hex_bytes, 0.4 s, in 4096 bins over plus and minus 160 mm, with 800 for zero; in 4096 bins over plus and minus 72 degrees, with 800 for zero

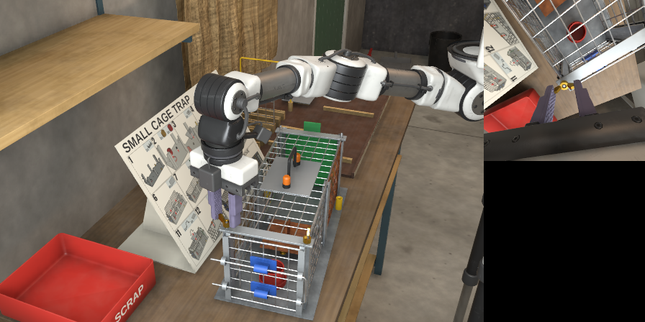R -40 547 739, 0 100 0, 79 0 -61, 31. Base. Camera 732, -1 51 86, 100 2 0

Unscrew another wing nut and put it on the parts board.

8037FE7F17FA80030BFFF800800800
